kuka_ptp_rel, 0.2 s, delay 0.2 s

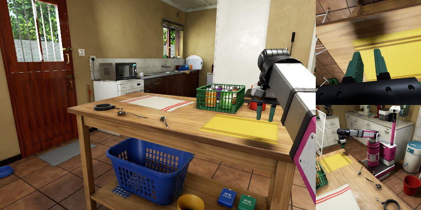R joints -20 110 68 134 0 -107 19, 603 238 996, 5 2 -100, -1 100 2, 24. Camera -114 213 1186, 82 52 -23, 53 -85 -1

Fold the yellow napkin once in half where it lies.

GRIP(21.2)
